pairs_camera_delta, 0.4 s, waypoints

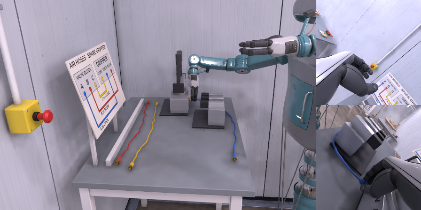R 212 -39 1685, -1 93 37, -14 36 -92, 9, tips 17 36 124, 21 60 125, 5 61 125. L 263 -178 858, -80 -12 59, 59 -36 72, 26, tips 15 -26 124, 21 -67 126, 4 -67 125. Base. Camera 1520, -5 -93 -36

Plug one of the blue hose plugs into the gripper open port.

R: position x=-5 y=+0 z=+1 rotation rx=+0.0 ry=-0.2 rz=+0.5 grip=-9 thumb thumb_x=-1 thumb_y=+15 thumb_z=-5 index index_x=-1 index_y=-12 index_z=-4 middle middle_x=+0 middle_y=-4 middle_z=-2 | L: position x=-1 y=+0 z=+0 grip=-1 thumb thumb_x=+0 thumb_y=+0 thumb_z=+0 index index_x=+0 index_y=+0 index_z=+0 middle middle_x=+0 middle_y=+0 middle_z=+0
